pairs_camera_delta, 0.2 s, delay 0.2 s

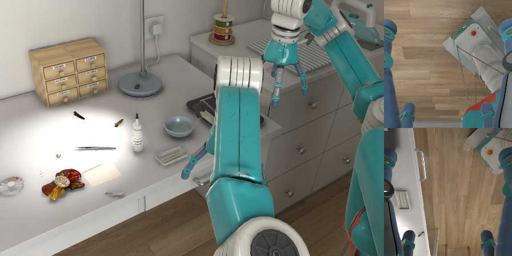R 198 -97 997, -5 81 59, -15 58 -80, 126, tips 0 -73 123, 72 0 123, 0 72 123, -72 0 123. L 60 96 771, -5 81 59, 15 -57 80, 126, tips 0 73 123, 73 0 123, 0 -73 123, -73 0 123. Camera 762, 6 -81 -59

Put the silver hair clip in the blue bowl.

R: position x=-1 y=+8 z=+6 | L: position x=-1 y=+8 z=+6
